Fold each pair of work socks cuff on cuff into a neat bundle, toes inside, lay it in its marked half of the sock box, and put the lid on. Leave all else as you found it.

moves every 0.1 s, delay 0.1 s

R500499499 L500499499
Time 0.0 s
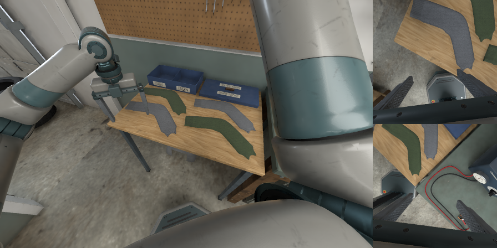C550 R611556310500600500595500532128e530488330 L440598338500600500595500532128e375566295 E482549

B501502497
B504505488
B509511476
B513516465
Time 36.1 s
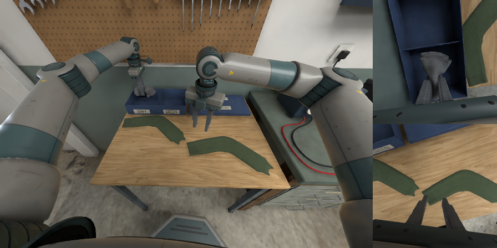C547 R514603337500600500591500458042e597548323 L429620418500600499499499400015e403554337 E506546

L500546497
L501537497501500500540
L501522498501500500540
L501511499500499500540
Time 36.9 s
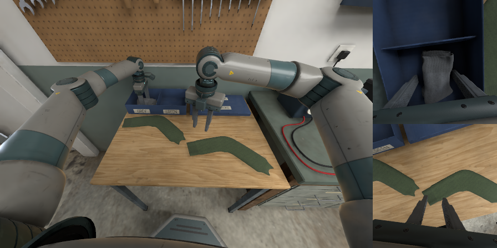C547 R514603337500600500591500458042e597548323 L429635418500600500499500400112e403562336 E506546

L500499498
hold
hold
R491505502500505500500 L500486498
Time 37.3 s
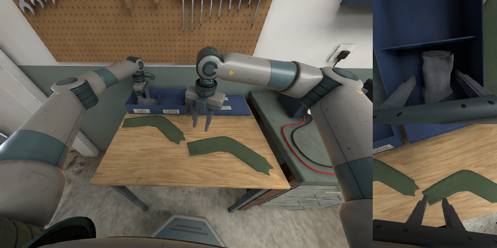C547 R514603337500600500591500458042e597548323 L429635418500600500499500400112e403562336 E506546

R480512505501509501500 L501471498
R470521508501514501500 L501454498
R466527510501517502500 L500445498500500500503
R467530510502519502500 L498442493500499500500
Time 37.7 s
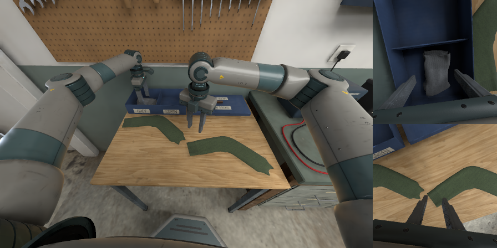C547 R505610340499600500583501445042e589552326 L429622417500600500500500400115e402556336 E506546

R469531511502519502500 L497445488500497500489
R471533509502514502500 L495460485500491500500
R472535509 L493476486500484500494
R476535507501503501500 L493488486499480500500
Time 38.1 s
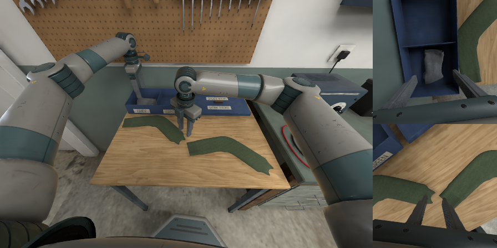C547 R494622343498600502572503431042e579560329 L427607414500600500509500400098e397549334 E506546

R482530506 L493493485499479500493
R490519503 L492495483499479500500e486498493
L491496481499478500494
L490497480499478499500
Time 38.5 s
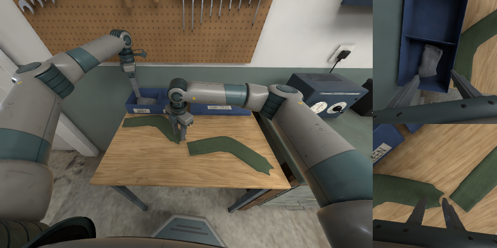C547 R489629345497600502571504430042e574564329 L424604407500600500539499408085e390547331 E506546

L491497479499479499493
L491499479499479499500
L492500480499479500494
L492501481499478500500
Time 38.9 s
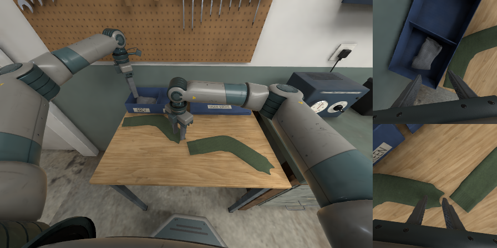C547 R489629345497600503571504430042e575564329 L421604401501600499559499419072e383548326 E506546

L492501482500478500493
L492502483500479499500
L491502484500479499494
L491504483499479499500e487502491
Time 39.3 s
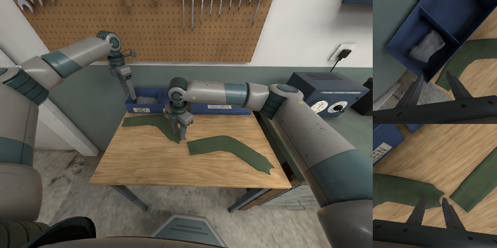C547 R489629345497600503571504430042e575564329 L418605396502600500578498438059e376549322 E506546

L492507482499479499493e487502491
L493509481499479500500
L494510481499479500493
L493511481499478499500
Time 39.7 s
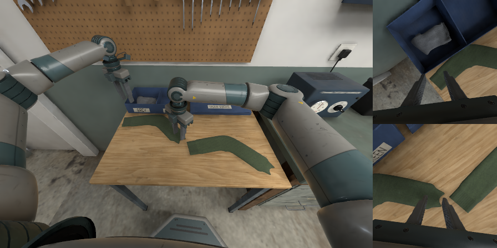C547 R489629345497600503571504430042e575564329 L415608390502600499592498461045e370550317 E506546

L493512482500478499494
L493514484500478499500
L493514486500479500493
L494514487499479500500
